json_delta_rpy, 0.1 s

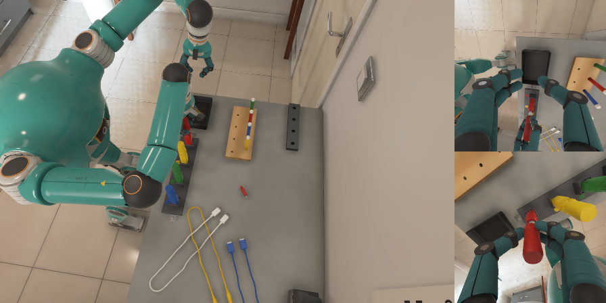R 438 62 142, 0 0 -100, -43 -90 0, 16, tips 0 -17 144, 12 15 146, -12 17 146. L 435 249 196, -12 0 -99, 99 0 -12, 24, tips 0 21 146, 12 -20 146, -12 -20 146. Base. Camera 639 -433 948, -6 46 -89, 99 15 2

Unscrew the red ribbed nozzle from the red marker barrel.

{"right": {"position": {"x": 0.8, "y": -0.8, "z": 12.1}, "grip": 0.00}, "left": {"grip": 0.20}}
